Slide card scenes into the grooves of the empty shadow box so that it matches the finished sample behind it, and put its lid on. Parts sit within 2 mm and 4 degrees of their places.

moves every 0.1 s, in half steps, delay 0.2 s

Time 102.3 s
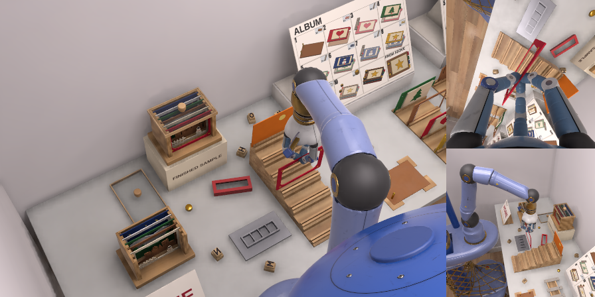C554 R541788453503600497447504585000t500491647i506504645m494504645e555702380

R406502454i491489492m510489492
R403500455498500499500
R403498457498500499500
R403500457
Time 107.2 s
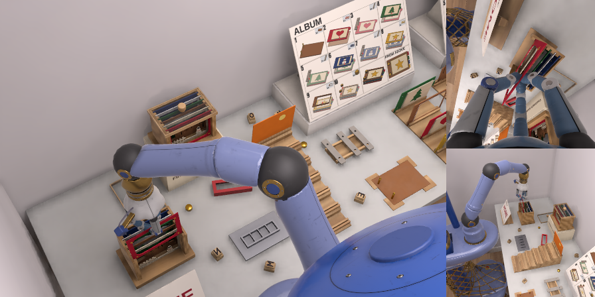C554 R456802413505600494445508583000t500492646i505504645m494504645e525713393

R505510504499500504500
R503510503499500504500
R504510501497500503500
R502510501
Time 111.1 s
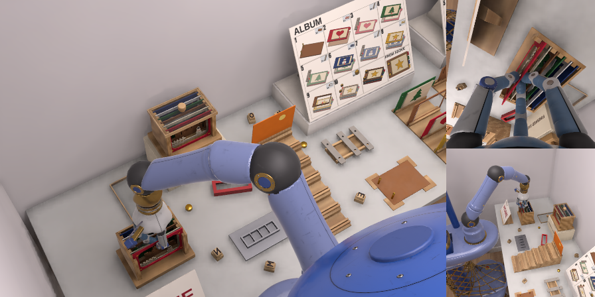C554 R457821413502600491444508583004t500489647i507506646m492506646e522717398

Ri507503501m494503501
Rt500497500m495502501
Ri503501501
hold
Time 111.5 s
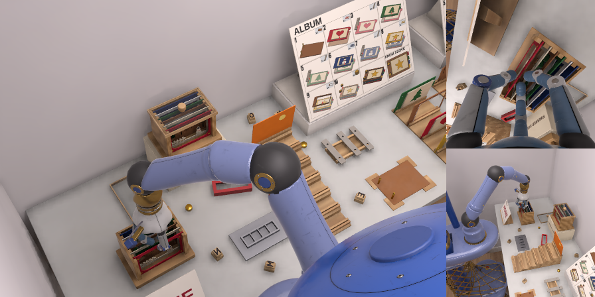C554 R457821413502600491444508583018t500482646i514509646m486509646e522717398

hold
R499494502t500495500i504502500m496502500
R499486504t500490500i509505500m491505500
R497474508t500488500i511506500m489506500
R495464515t500491500
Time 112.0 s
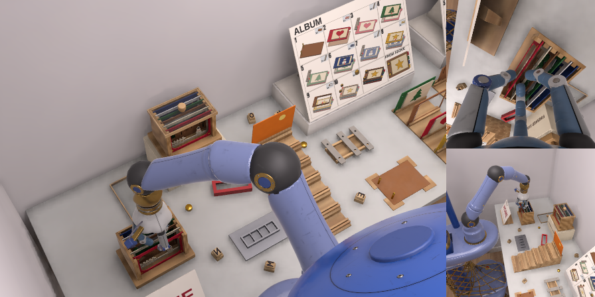C554 R457820414502600491444508583023t500480647i517510646m483510646e522717398

R487460529502500501500
R479462546
R472474567504500501500
R467488582
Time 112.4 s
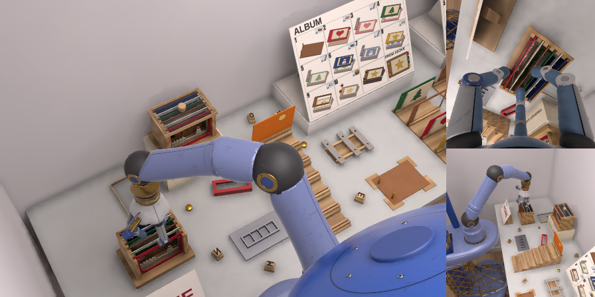C554 R455813418501600492444507583044t500469647i526515646m474515646e522717399

R464498589504500499500
R465504592506500500500
R468504590506500502500
R470504591506500502500
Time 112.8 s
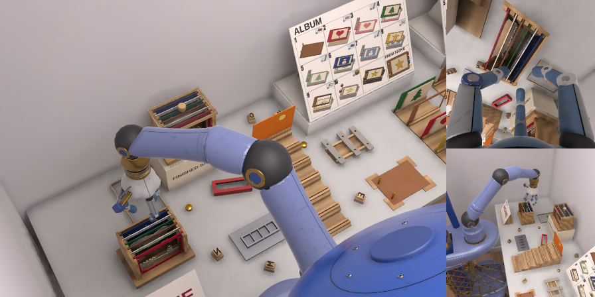C554 R448810436501600494444506583045t500469647i526515646m473515646e516727407

R468512590506498502500
R467526586508498503500
R471548575
R474566561506500502500
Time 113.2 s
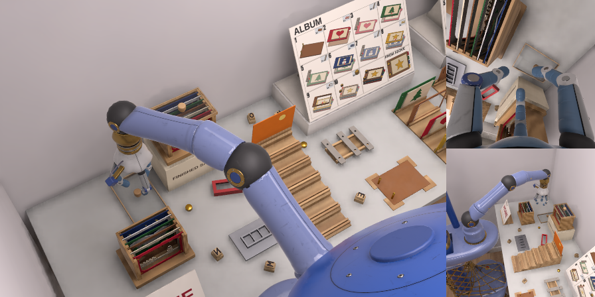C554 R442812455500600497444503583045t500469647i526515646m473515646e507743414

R482584540
R489590519
R494584506
R495576502
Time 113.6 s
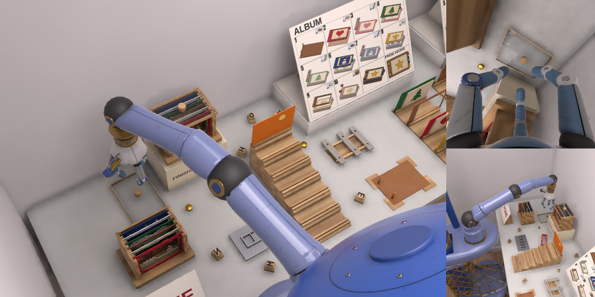C554 R437827466500600499444501583045t500469647i526515646m473515646e501759418

R497560501
R497546501
R498530499
R500520500
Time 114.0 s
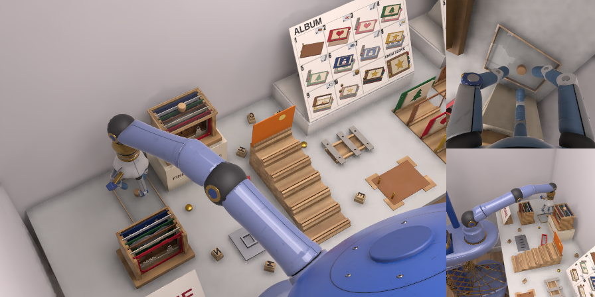C554 R436842466500600499444500583045t500469647i526515646m473515646e499765420

R500508500
R500502500
hold
hold
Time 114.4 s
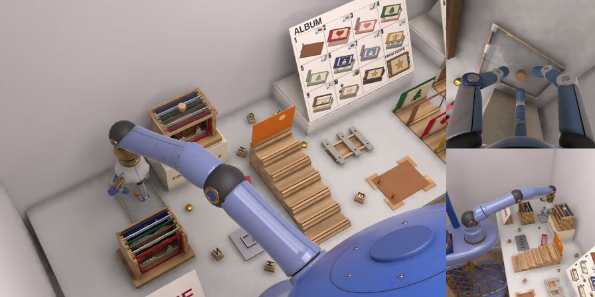C554 R436845466499600500444500583045t500469647i526515646m473515646e499766420

R500506500t500505500i496498500m504498500
R500512500
R501512503t500505500i496498500m504498500
R501510503t500503499i497498499m503498499
R501508503t500507498i492495497m508495497
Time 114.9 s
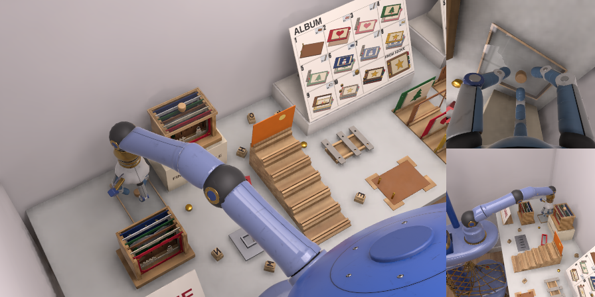C554 R436847466499600500444500583038t500473647i524514646m476514646e499767420

R499506502t500502499i498499499m502499499
R500504500t500505499i494496498m506496498
Rt500497501i503502502m497502502
hold
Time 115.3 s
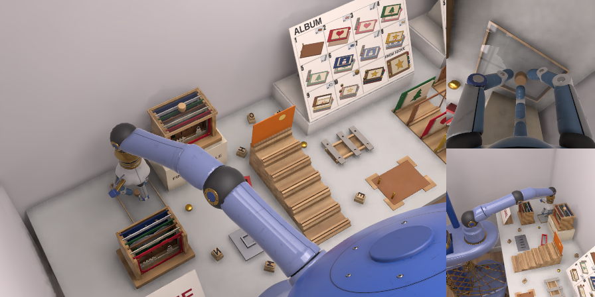C554 R436849467499600500444500583027t500478645i519511645m481511645e499769420

hold
Rt500502501i499499501m501499501
Rt500504500i496498500m504498500
Rt500505500i496497500
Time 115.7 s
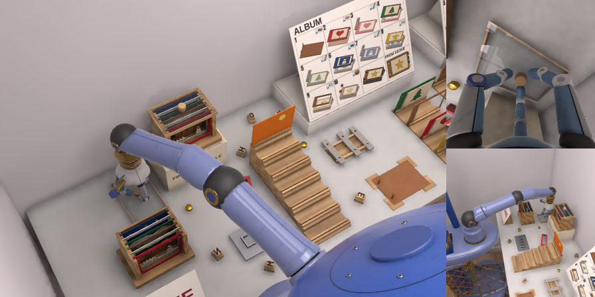C554 R436849467499600500444500583032t500476646i521512647m479512646e499768420

Rt500505500i495497500m505497500
Rt500504500i496497500m504498500
Rt500505500i495498500m504498500
Rt500501500i499500500m505497500
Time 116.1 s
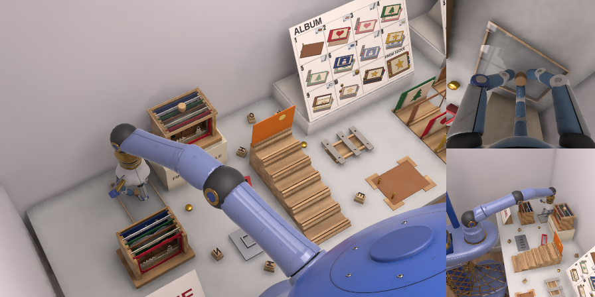C554 R436849467499600500444500583021t500481647i516509647m484509647e499768420

Ri498499499m501499499
Rt500508496i488493494m511494494
R500500500t500515492i480488488m518490488
Rt500516492i480488488m519489489
Rm518490489
hold
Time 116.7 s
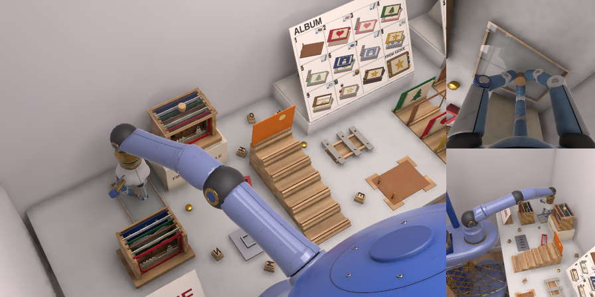C554 R436849467499600500444500583016t500484646i514508647m487508646e499768420

hold
R500492500
R503484499
R503472499
R501460498
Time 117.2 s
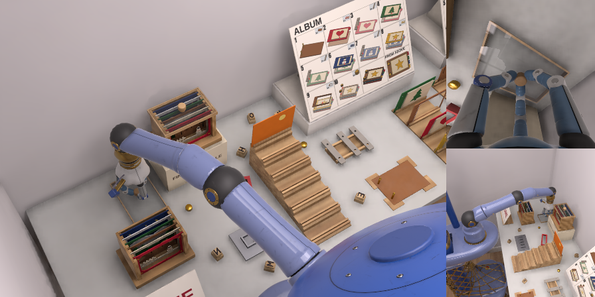C554 R436847467499600500444500583015t500484646i514508647m487507646e499767420

R499444497t500515492i480488487m519490488e508476501
R500432494t500517491i477486485m521488486
R501418490t500519489i475485482m523487484
R499410485500502500500t500520489i474484481m524486483
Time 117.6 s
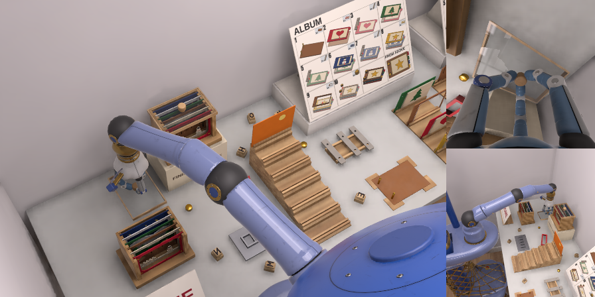C554 R436836466499600500444500583015t500484646i514508647m487507646e501761420

R499416485500510500500
R501432490498522499500
R503448491498530499500
R503458486498536499500
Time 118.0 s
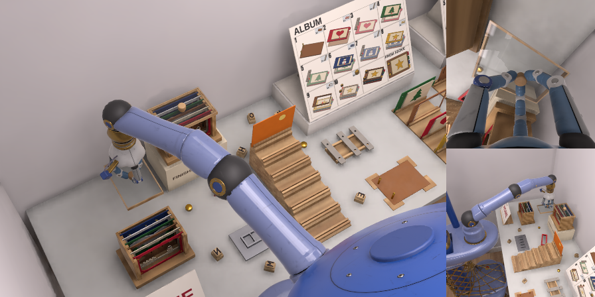C554 R436820464499600500450500587015t500484646i514508646m487507646e502754417

R508466477500538500500
R510474472500538500500
R512480466500538500500
R513486464500538500500
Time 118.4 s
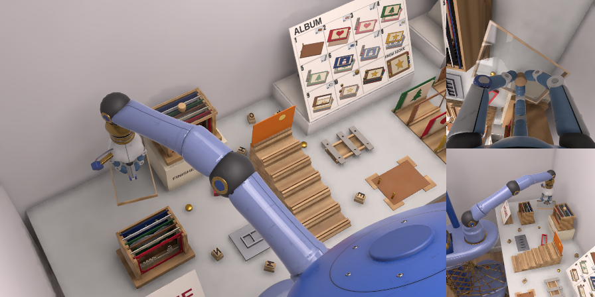C554 R437812459499600500475500597015t500484646i514508646m487507646e504745414

R513492462498538499500
R516498461498538499500
R516500461500536500500m525487483
R515498463500536500500
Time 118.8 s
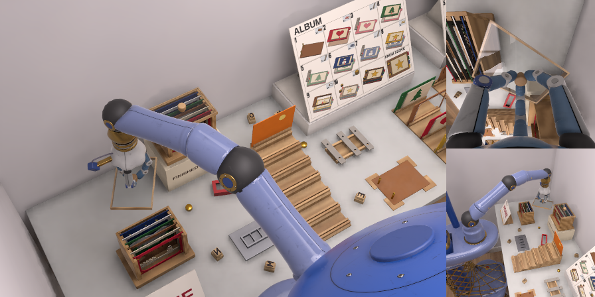C554 R440811451499600500504500600015t500484646i514508646m487507646e508736409

R516500461498538499500
R516502461498538499500
R516498461500538500500
R516496461500538500500
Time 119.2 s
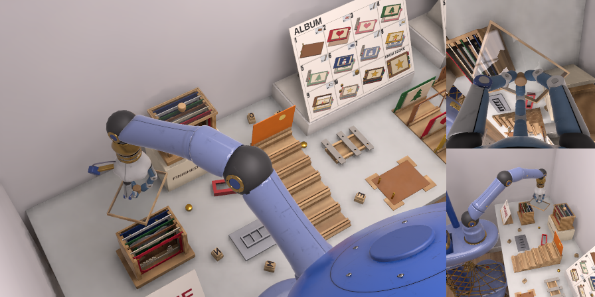C554 R443811443499600500531500595015t500484646i514508646m487507646e511728404

R517496464500536500500
R515498463498536499500
R515498463499538497500e514482479
R514498460499538497500
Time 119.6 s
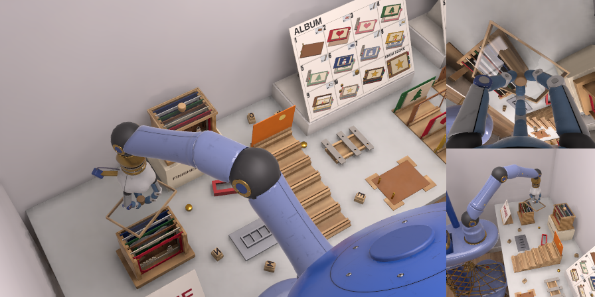C554 R446811436499600501556500583015t500484646i514508646m487507646e514722398

R516498461500536500500
R515498463500534500500
R514500467500530500500
R512502472500526500500
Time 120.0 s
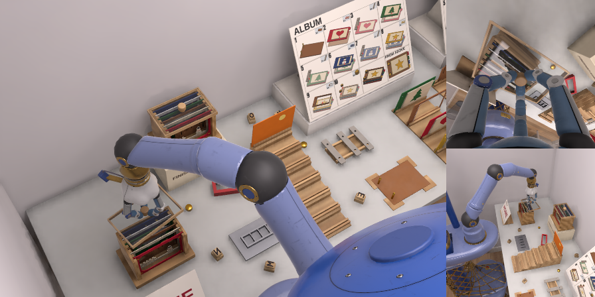C554 R449810428499600501576500565015t500484646i514508646m487507646e516718393

R512512477498516499500
R510520478
R507522487
R502516494
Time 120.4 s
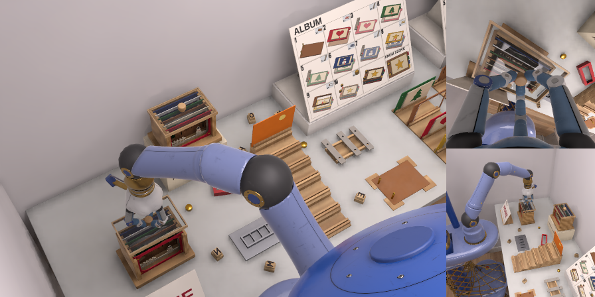C554 R451813423499600500583500555015t500484646i514508646m487507646e518716390

R502510501
hold
hold
R500498500
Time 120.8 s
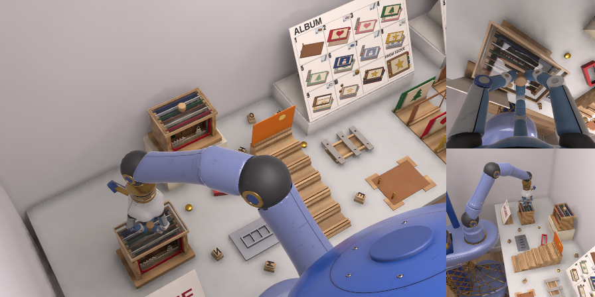C554 R451816422500600500583500555015t500484646i514508646m487507646e517716390

Ri475483481m525488483
hold
hold
R499502497502500501500
R499504497
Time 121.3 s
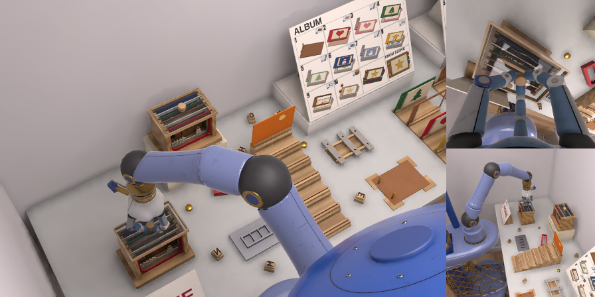C554 R451815422500600500583500555015t500484646i514507646m487507646e517716390

R499504496502498501500
R499504496502498501500
hold
R500502500
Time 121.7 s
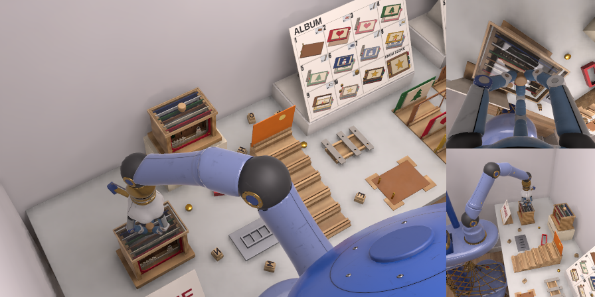C554 R451817421499600502583500556015t500484646i514507646m487507646e517716389

R500502500
R500502500
hold
hold
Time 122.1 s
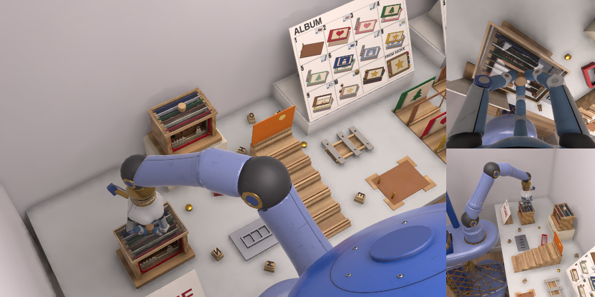C554 R451817421499600502583500556015t500484646i514507646m487507646e517716389

Ri474484481m524488484
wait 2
R500500500
hold
R500500500500502500500
hold
R502500501
R502500501500502500500
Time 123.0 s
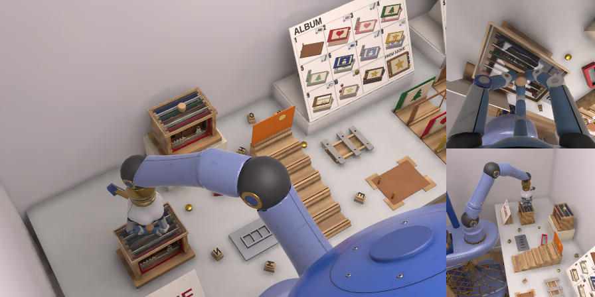C554 R451817421499600502583500555015t500484646i514507646m487507646e517716389

hold
R500500500
hold
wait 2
R500500500
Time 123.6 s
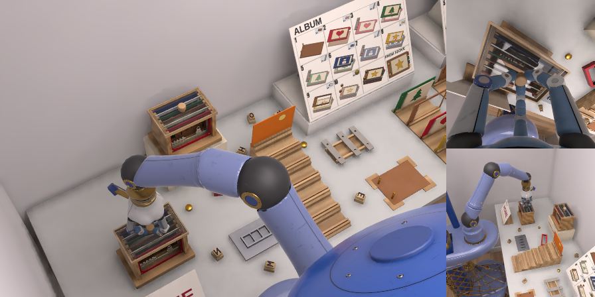C554 R451818421499600502584500555015t500484646i514507646m487507646e517716389

R500502500
R500504500
R500504500
R500504500
R500506500
R500506500
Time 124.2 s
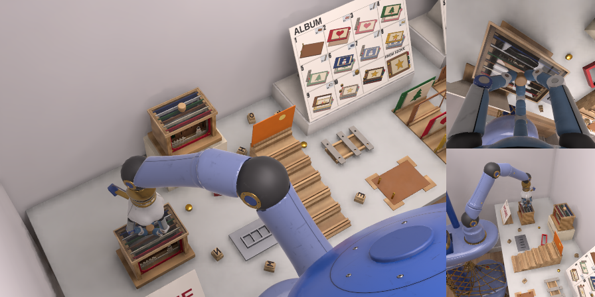C554 R451818422499600502584500555015t500484646i514507646m487508646e516716390

R503506499
R503504499
R500502500
hold
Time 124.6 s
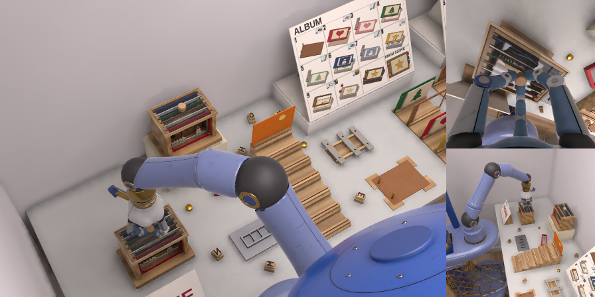C554 R451820421499600502584500555015t500484646i514507646m487508646e516717390

R500502500
R500504500t501520489m523487484
hold
R500500500
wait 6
R500502500
hold
R499504502
hold
hold
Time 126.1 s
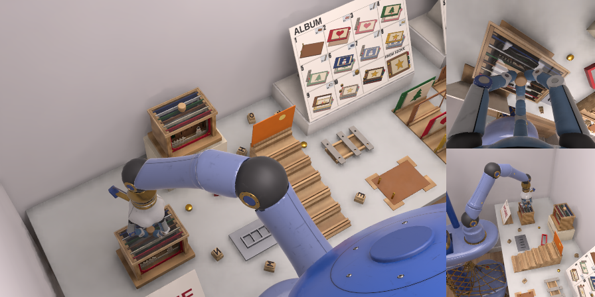C554 R451820421499600502584500555015t500484646i514507646m487507646e516717390

hold
R498502499t500510495i486491492m512493493
R498498499t500501500i499500500m501500500
Rt500499500i501500500m499500500
Rt500498500i501500500m499501500
Rt500498499i501500499m499501499
Rt500498499i502501499m498501499
Rt500492500i508505499m492505500
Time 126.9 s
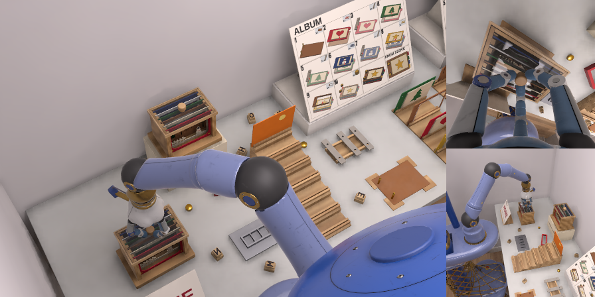C554 R451820421499600502584500555020t500482646i516509647m485509646e516717390

Rt500488501i511507500m488507501
Rm490506501
Ri505503501
Rm498501500
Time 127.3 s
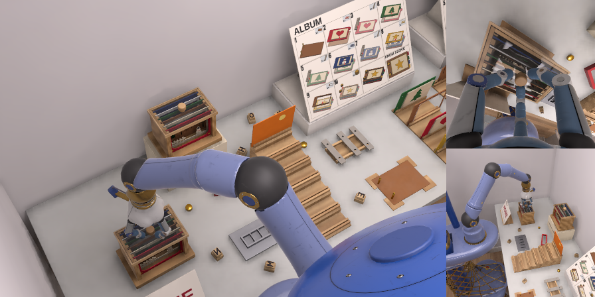C554 R451820421499600502584500555038t500473646i524514646m477514646e516717390

R502498501t500496500i503502500m497502500
R502492501t500491500i507504500m492504500
R500482500t500486500i512507500m488507500
R498470499t500483500i515509500m485509500
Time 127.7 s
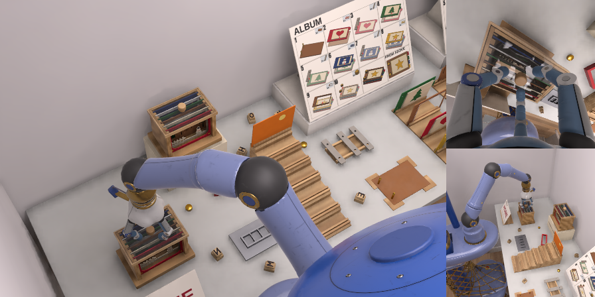C554 R451819421499600502584500555051t500466647i529517647m471517647e516717390

R500458500t500483500i516509500m484509500
R500444500t500482500i517510500m483509500
R501432496t500482500i517510500m483509500
R504422489m488507500
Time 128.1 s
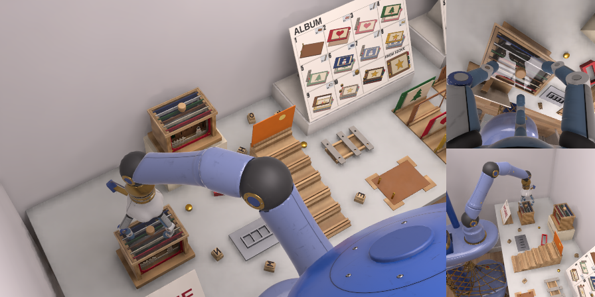C554 R451811421499600502584500554093t500445647i547527647m453527647e519714388

R506418483
R508422477
R508434477
R507448479
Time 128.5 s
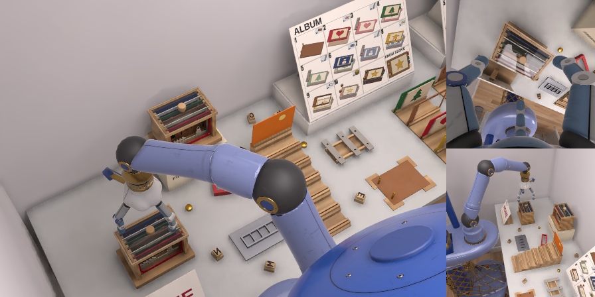C554 R452794418499600502584500555119t500433647i559534647m442534647e524710383

R506460483
R504472489
R503484492
hold
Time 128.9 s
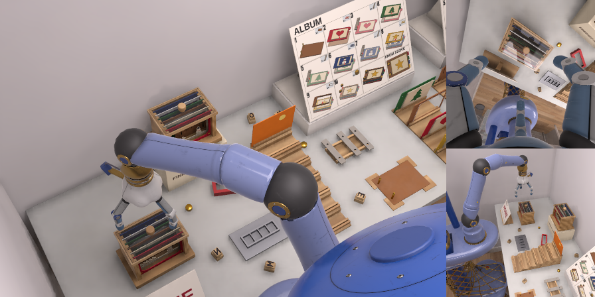C554 R453785414499600502584500555119t500432647i559534647m441534647e527708380

hold
hold
hold
hold
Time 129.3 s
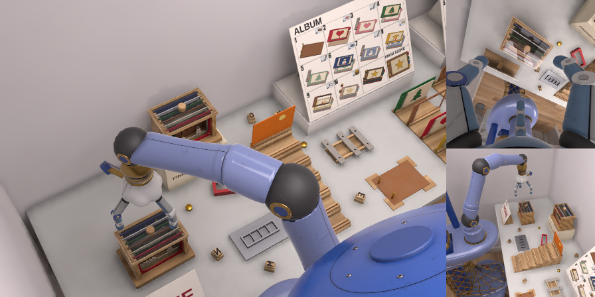C554 R453784414499600502584500555119t500432647i559534647m441534647e528708380

hold
hold
hold
hold
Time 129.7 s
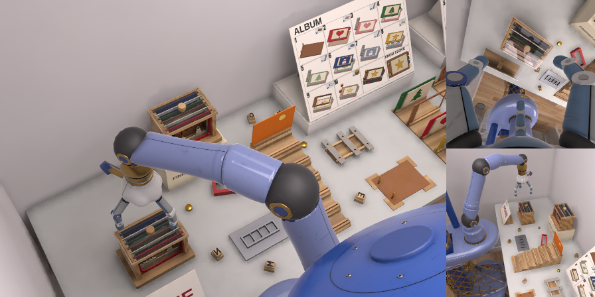C554 R453784414499600502584500555119t500432647i559534647m441534647e528708380

hold
hold
hold
hold
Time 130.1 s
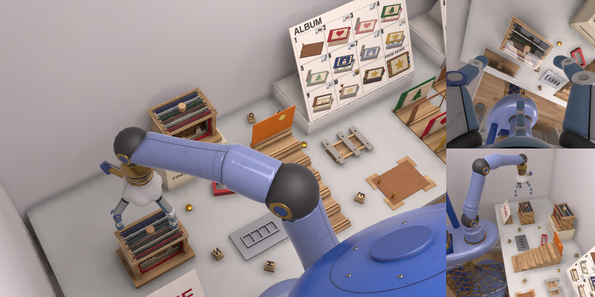C554 R453784414499600502584500555119t500432647i559534647m441534647e528708380

done
